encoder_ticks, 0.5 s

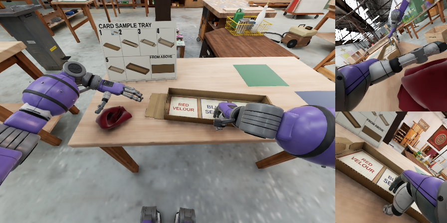R joints 85 65 -77 138 27 -80 81, 442 -197 873, 7 -1 -100, 99 -9 7, 44, tips 15 17 124, 21 76 126, 4 77 125, -12 77 122. L joints 73 44 -35 71 105 -83 -77, 538 227 863, 2 -26 -97, -8 96 -26, 96, tips 122 -2 33, 24 -127 113, 4 -131 118, -15 -128 112. Torso joints 401. Base. Camera 172 3 1274, 62 3 -79, 4 -100 0
3010,2790,1177,3614,2357,1139,2967,44,15,17,124,21,76,126,4,77,125,-12,77,122,2877,2553,1654,2852,3241,1100,1174,96,122,-2,33,24,-127,113,4,-131,118,-15,-128,112,401,0,0,2048

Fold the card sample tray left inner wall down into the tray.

3010,2794,1178,3617,2358,1140,2967,33,15,22,124,21,70,126,4,72,125,-12,72,122,2877,2553,1654,2853,3241,1100,1174,96,122,-1,31,24,-126,113,4,-132,118,-14,-128,113,401,0,0,2048
